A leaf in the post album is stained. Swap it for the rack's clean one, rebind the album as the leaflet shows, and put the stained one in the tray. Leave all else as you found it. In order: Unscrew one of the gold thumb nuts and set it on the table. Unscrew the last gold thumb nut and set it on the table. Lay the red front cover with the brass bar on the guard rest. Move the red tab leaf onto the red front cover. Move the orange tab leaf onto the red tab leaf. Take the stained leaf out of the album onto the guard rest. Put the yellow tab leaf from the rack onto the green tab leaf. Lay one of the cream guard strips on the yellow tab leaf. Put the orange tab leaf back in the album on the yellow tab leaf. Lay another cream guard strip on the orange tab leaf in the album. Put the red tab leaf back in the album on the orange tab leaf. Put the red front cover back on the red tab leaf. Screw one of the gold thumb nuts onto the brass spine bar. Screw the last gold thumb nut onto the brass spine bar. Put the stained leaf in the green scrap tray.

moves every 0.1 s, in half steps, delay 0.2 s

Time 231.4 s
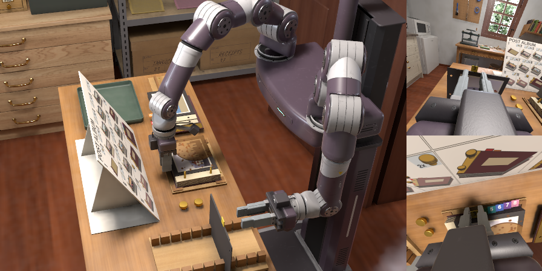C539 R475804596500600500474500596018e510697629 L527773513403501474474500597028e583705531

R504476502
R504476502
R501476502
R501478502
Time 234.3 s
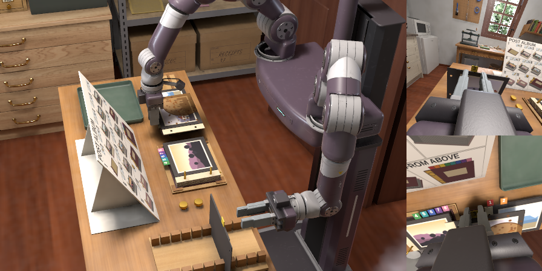C539 R464796644499600505474495596018e503683656 L527773513403501474474500597028e583705531

R486498561503500501500
R486498561
R487498558503500501500
R487498558
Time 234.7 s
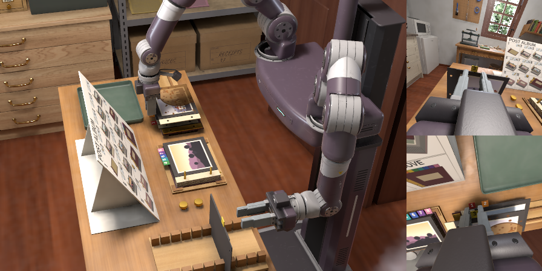C539 R461796655498600505474494596018e501683663 L527773513403501474474500597028e583705531

R487498558504502500500
R489500557
R489502550505500501500
R490506543511500503500
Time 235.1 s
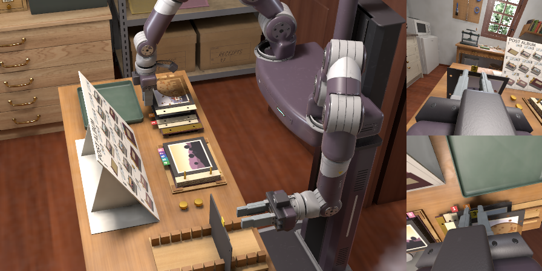C539 R458796668498600507474493596018e500683670 L526773513403501474474500597028e583705531

R492508539514500504500
R494510533514500504500
R494510529511500503500
R494508522511500503500
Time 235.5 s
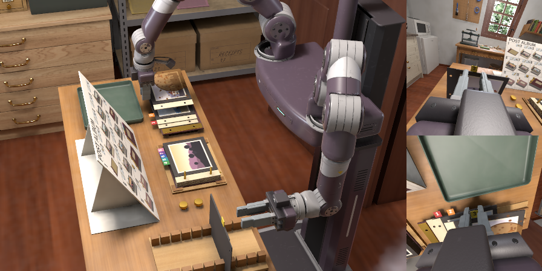C539 R455797680497599514474486596018e498685674 L526773513403501474474500597028e583705531

R498502513516500504500
R502496503522500506500
R504486495529500506500
R505482493534500508500
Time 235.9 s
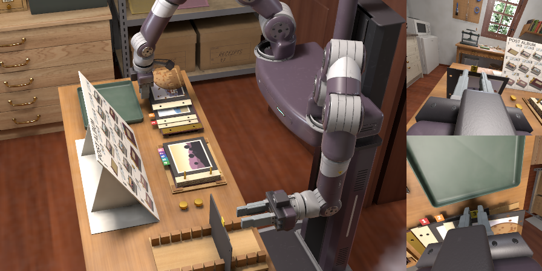C539 R453799685495597522475478594018e497688673 L526773513403501474474500597028e583705531

R504478491535500510500e504506451 Le501500502
R504478491533500509500
R504486495522500506500
R503496501
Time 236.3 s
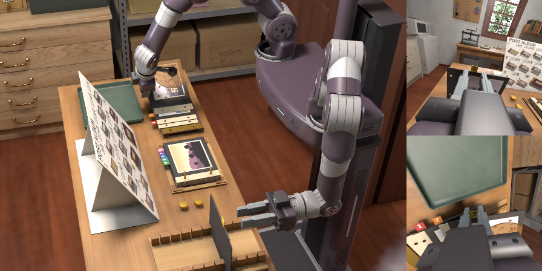C539 R454796683488588546477453585018e499689664 L527773513403501474474500597028e583705531

R500498509
R497498515
R498498520
R497500523
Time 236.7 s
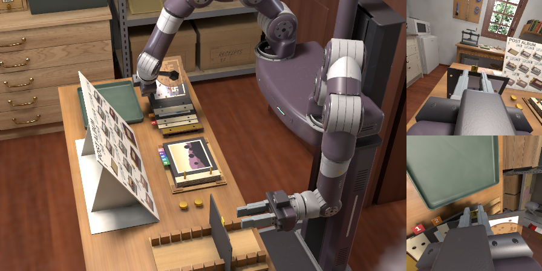C539 R454794683486583554479444580018e500690661 L526773513403501474474500597028e583705531

R495498524
R495498524499500498500
R496500525489500497500
R495504528478500494500
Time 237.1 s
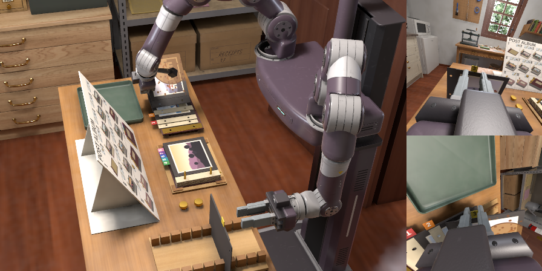C539 R453794687486583554479444580018e499690664 L527773513403501474474500597028e584705531

R494506529470500492500
R493506527470500492500
R493504525474500494500
R495502519480500498500
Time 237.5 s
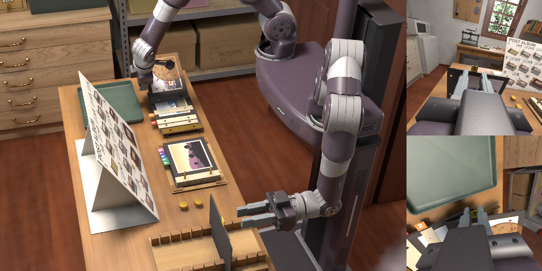C539 R451795693490591541477457587018e497688672 L527773513403501474474500597028e584705531

R499500510488500500500
hold
hold
hold
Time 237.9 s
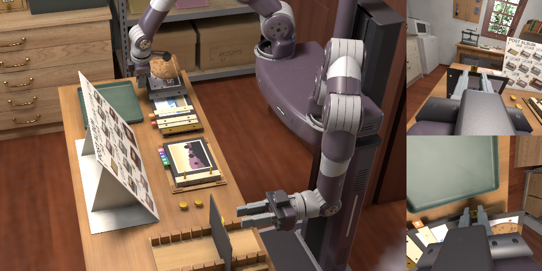C539 R450796697493596527475472593018e496687680 L526773513403501474474500597028e584705531

hold
hold
R503500501499500498500
hold
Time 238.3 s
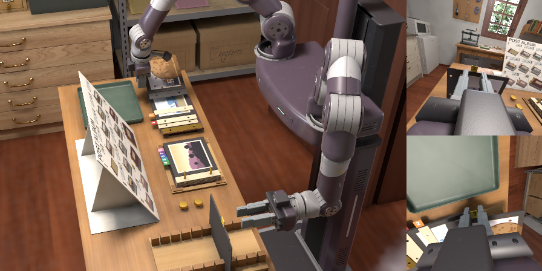C539 R450796697492596527475472593018e496687680 L526773513403501474474500597028e583705531

hold
R501498518498512501500
R499498535497524502500
R499500547497530502500
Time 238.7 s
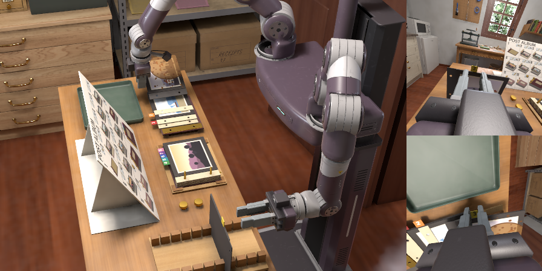C539 R450796697493596526476473593018e496687680 L526773513403501474474500597028e583705531

R498500549495534503500
R498500549495534503500
R500500548495534503500
R503500546496536505500
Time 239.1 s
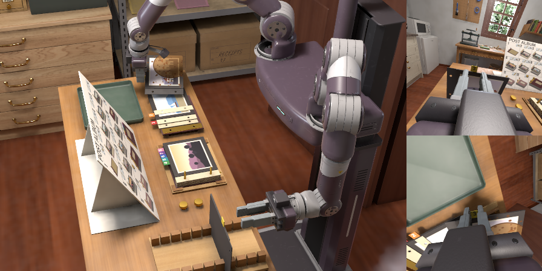C539 R449797706497597524497476597018e495688686 L526773513403501474474500597028e584705531

R505500545496536505500
R506500543495534503500
R508500542495534503500
R510502538495534503500
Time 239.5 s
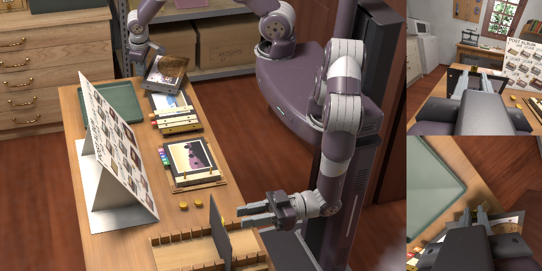C539 R449797717500598519528481594018e495691694 L526773513403501474474500597028e584705531

R509502536495536503500
R511502535495536503500
R512504532495534503500
R512504530495534503500
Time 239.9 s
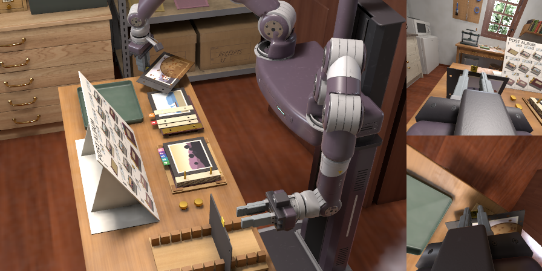C539 R451798726503599514553486584018e496693700 L526773513403501474474500597028e583705531

R511502528495534503500
R512504525493536504500
R515504522493536504500
R515504522495534503500
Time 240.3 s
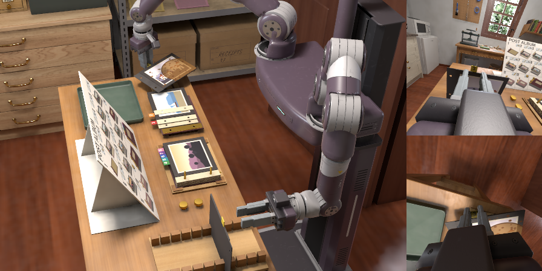C539 R453799732503600509574491567018e497695706 L526773513403501474474500597028e583705531

R514504520495534503500
R512504516495534503500
R511506512495534503500
R510510510495528503500
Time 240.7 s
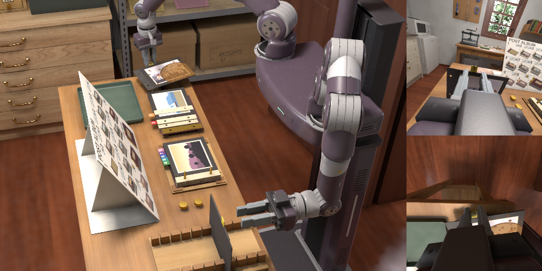C539 R456801737502600503589496545018e498696711 L526773513403501474474500597028e583705531

R507514505497520502500
R505520501498510501500
R503524501
R503522501
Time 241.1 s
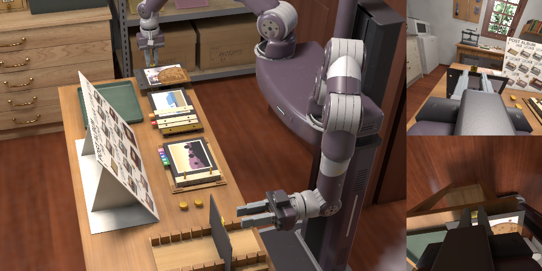C539 R457804739501600500596499527018e499698714 L526773513403501474474500597028e583705531

R503514501
R502506499
R502500499500502500514
R502500499500502500510
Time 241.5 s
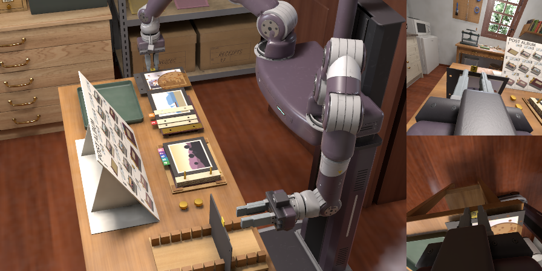C539 R457808739501600500596499527018e498702715 L526773513403501474474500597028e583705531

hold
R503498501
R503494501
R503484501
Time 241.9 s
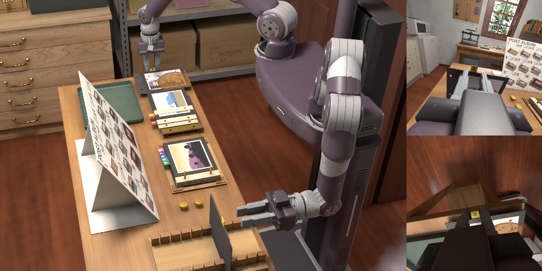C539 R457809739501600500597499526028e498702715 L526773513403501474474500597028e583705531

R502470499
R502456499
R502446499500498500500
R504452491500494500500
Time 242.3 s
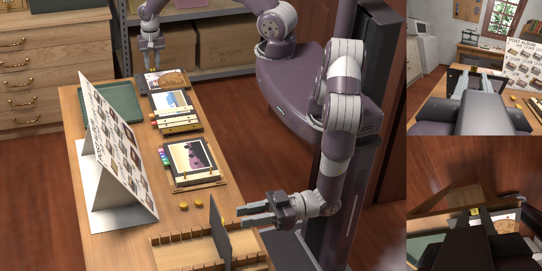C539 R457804739501600500597499526028e499700714 L526773513403501474474500597028e583705531

R507462480500488500504
R512480465500478500500
R515490454498468501500
R516496447497464499500
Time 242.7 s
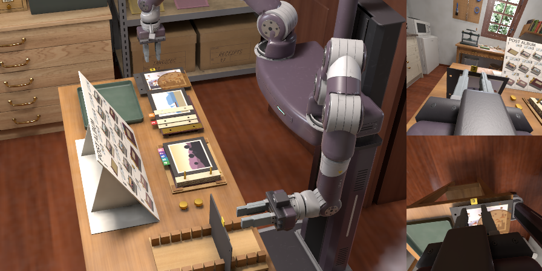C539 R458795736501600500594499533032e501691712 L526773513403501474474500597028e583705531

R517498444499464498500
R517498442500464500500
R517498442500464500500
R518498443500464500500
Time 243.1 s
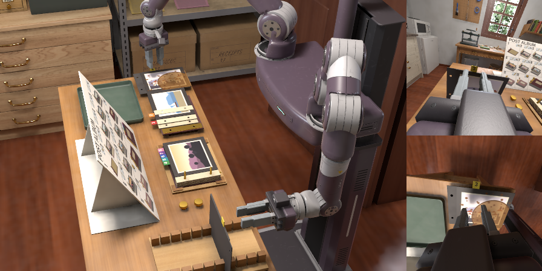C539 R462795723501600500582499557032e502686706 L526773513403501474474500597028e583705531

R517496444498462501500
R517498444497462499500
R517498444499464498500
R518498443500464500500
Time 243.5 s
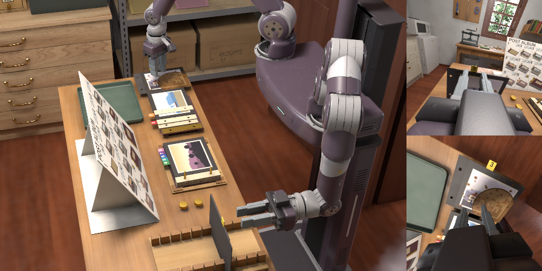C539 R465795711500600500562500578032e503682698 L526773513403501474474500597028e583705531

R518498443498464501504
R518498443497464499500
R517498444497462499500
R517498444498462501500
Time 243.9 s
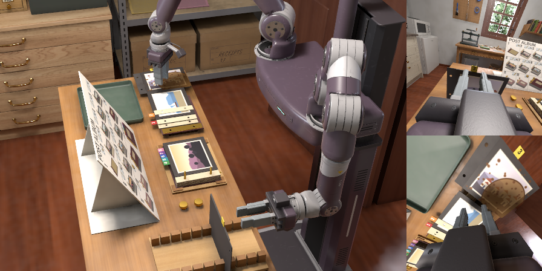C539 R469795698500600500538500593036e504679691 L526773513403501474474500597028e583705531

R517498444500464500500
R517498444500464500500
R516498443498464501500
R517498444497464499500
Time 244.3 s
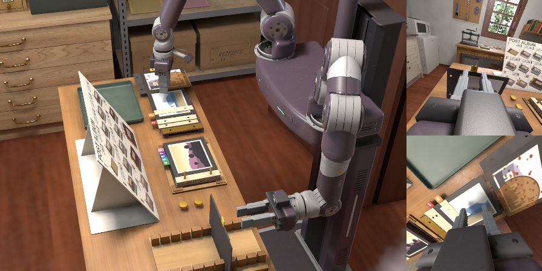C539 R472795687500600501513499599036e505677683 L526773513403501474474500597028e583705531

R516498447497464499500
R514500455498470501500
R512500468500480500500
R507498484499490498500
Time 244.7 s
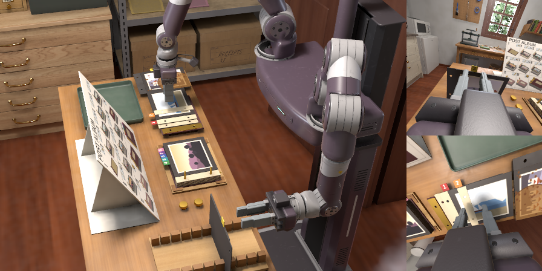C539 R475794674500600500484500599036e507676675 L526773513403501474474500597028e583705531

hold
R500498504498500501500
hold
hold
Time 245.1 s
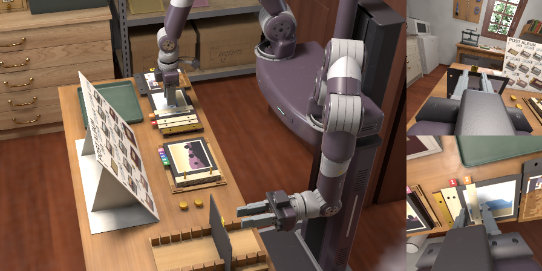C539 R476795669500600500475500597036e507676672 L526773513403501474474500597028e583705531

L493496500
L483496498
L474496494498500501500
L467494494
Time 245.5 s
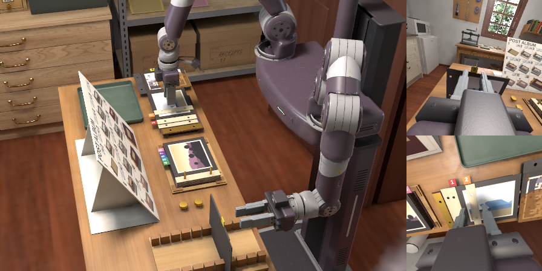C539 R476794669500600500475500597036e507676672 L525773513403501474474500597028e583704531

L470494496
R503500501 L477496497498498501500
L485498497
L487498498500500500500
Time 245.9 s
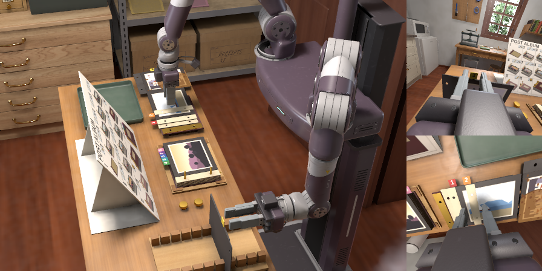C539 R476795669500600500475500597036e507676672 L518772511403500474474501597028e577704532

L493498500
hold
R501498502
L501498502500500500472
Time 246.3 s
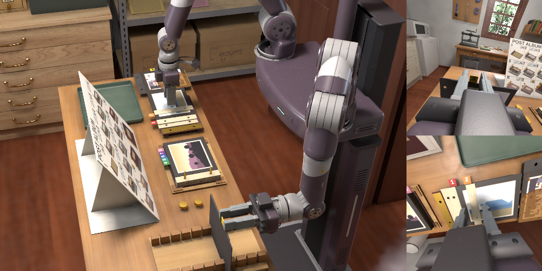C539 R476795669500600500475500597036e507676672 L515772510404500474474501596028e574705532

hold
hold
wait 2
L503492501
L503484501
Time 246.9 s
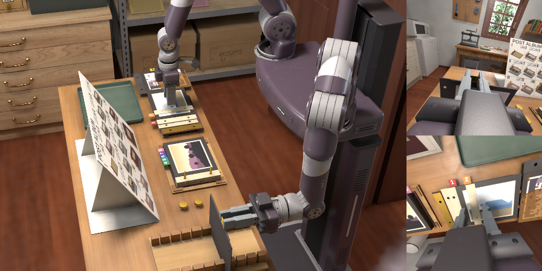C539 R476795669500600500475500597036e507676672 L515772510404500474474501596018e574704532

L502474503
L501468502
L501462502
L501458502
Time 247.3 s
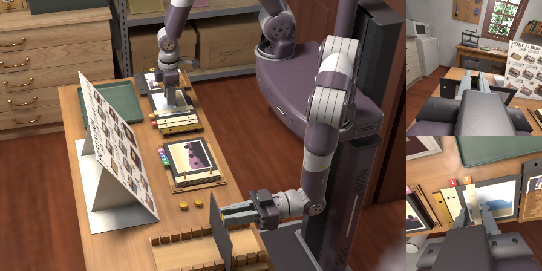C539 R476795669500600500475500597036e507676672 L516768510404500474474501596018e574702533

L503460501
L503466501
L501474502
L501482502
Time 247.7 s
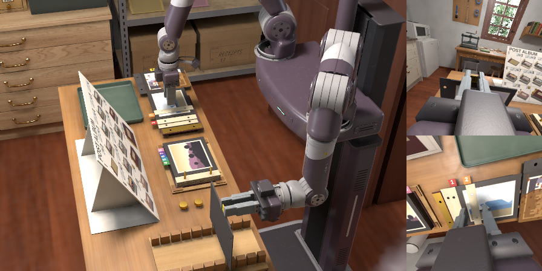C539 R476795669500600500475500597036e507676672 L516760510404500474474501596018e575694536

L501488502
hold
hold
hold
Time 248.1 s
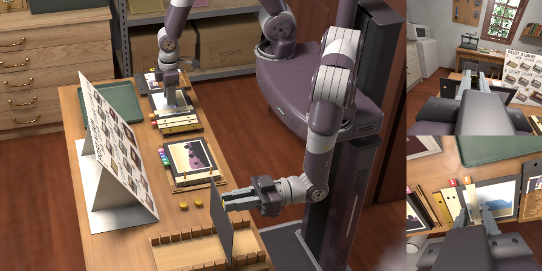C539 R476795669500600500475500597036e507676672 L516757510404500474474501596018e576690538

L502496508501494490500
L502494515504488479500
L501490522506484474500
L502490524505480472500
L504492523505480469500
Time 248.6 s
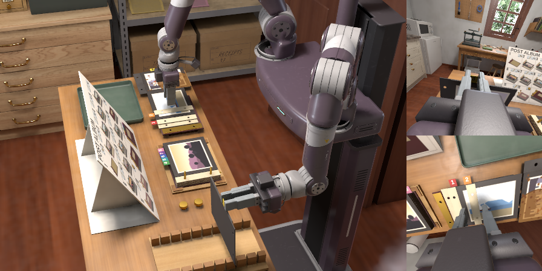C539 R476795669500600500475500597036e507676672 L516757512405508469469501595018e575685541

L506492522504482468500
L504492523503484466500
L505490525503486466500
L508490526503488466500
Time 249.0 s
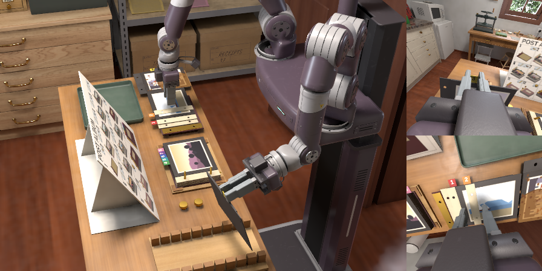C539 R476795669500600500475500597036e507676672 L516755517415530456456507590018e574671556

L506492527503490466500
L501498527505494469500
L495504528507498473500
L489516536511504475500
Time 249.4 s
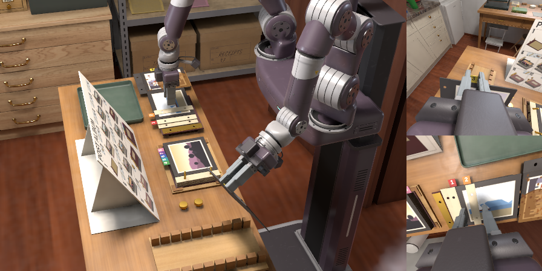C539 R476795669500600500475500597036e507676672 L517754521429550450451515586018e576660571

L485524546516510475500
L483526551519514473500
L484526553523514471500
L484528553523512471500
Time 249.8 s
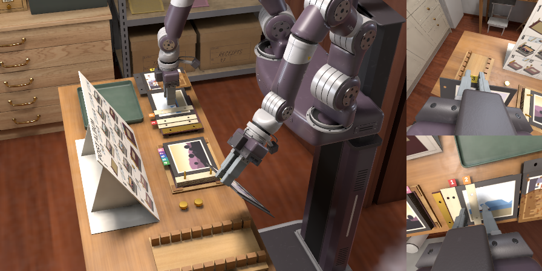C539 R476795669500600500475500597036e507676672 L515757530443569457456519588018e575657576

L482526554522510474500
L482526557524508473500
L482526557522506469500
L482526557519506468500
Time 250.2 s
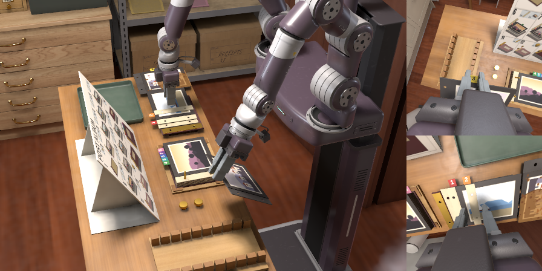C539 R476795669500600500475500597036e507676672 L511764542456586475467511594018e569657576

L483526556517504469500
L485526555516502468500
L487526554516502468500
L482526554513500474500
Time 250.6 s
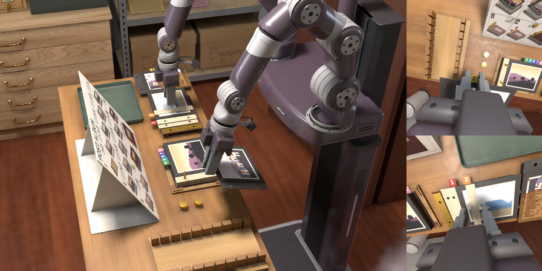C539 R476795669500600500475500597036e507676672 L506770554478597490472503596018e558659576

L480528553508500482500
L475530561503500489500
L470534568
L468536569
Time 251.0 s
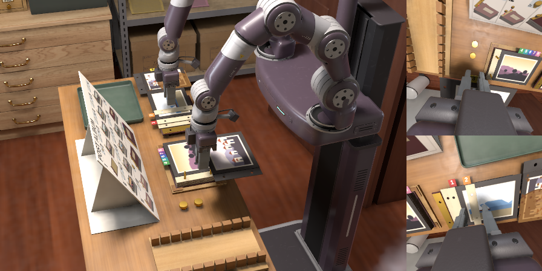C539 R476795669500600500475500597036e507675672 L502776567499600500473500596018e546666578

L466536570
L466534570
L466534570
L466534570
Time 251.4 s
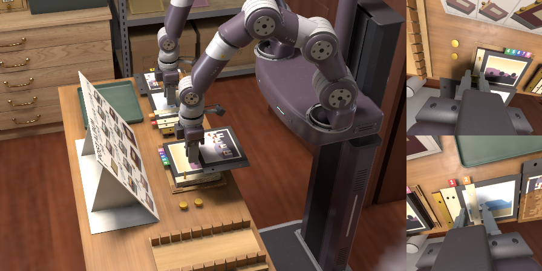C539 R476795670500600500475500597036e507675672 L496783580501600500473501596018e538672586

L468536569
L470532561
L475526549
L483518535
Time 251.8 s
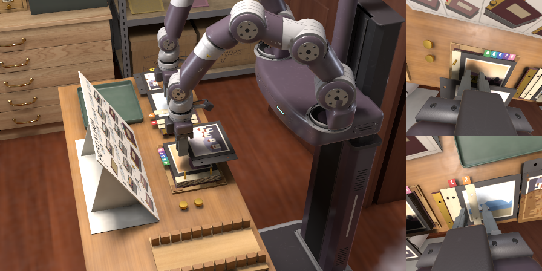C539 R476795670500600500475500597036e507675672 L487792599501600500473501596018e531681595

L490512522
L494506510
hold
hold
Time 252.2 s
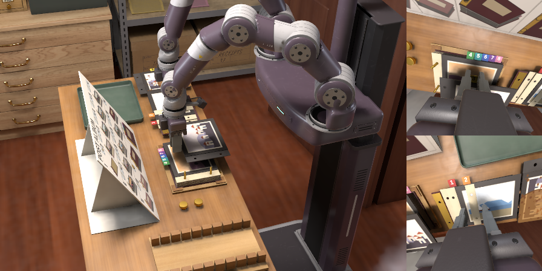C539 R476795670500600500475500597036e507675672 L483796608501600500473500596018e527686600

hold
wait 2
L504498495
hold
L502498496
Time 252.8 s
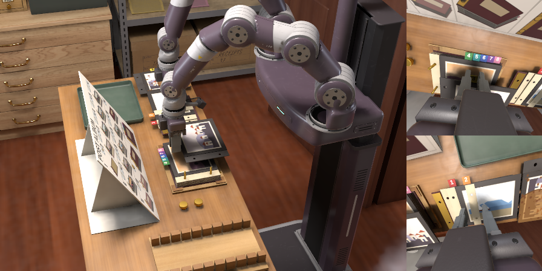C539 R476795670500600500475500597036e507675672 L482797608500600500473500596018e527687600

hold
hold
L498498492
L493498483
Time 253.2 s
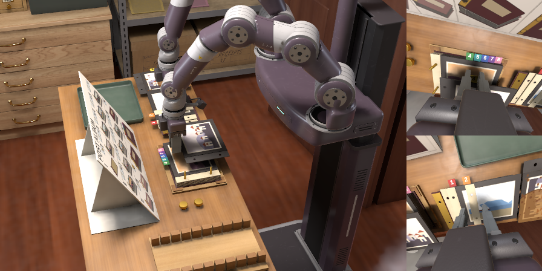C539 R476795670500600500475500597036e507675672 L482797607500600500473500596018e527687600

L488498475
L482498469
L480500465
L483500466499500498500
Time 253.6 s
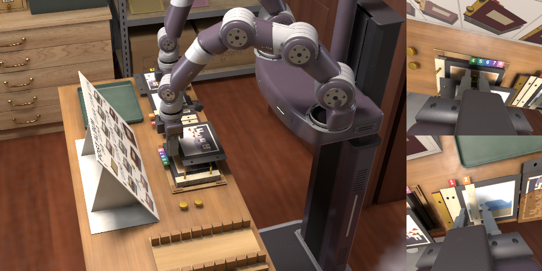C539 R476795670500600500475500597036e507675672 L480797603500600500473500596018e526687598

L485498474
L491500480500500500500
L497502490
L501506497
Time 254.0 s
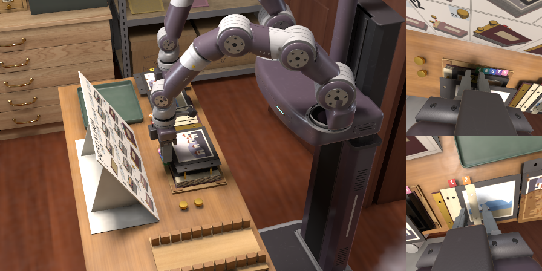C539 R476795670500600500475500597036e507675672 L476797597501600500473500596018e524690594

L502506499
L503506498
hold
hold
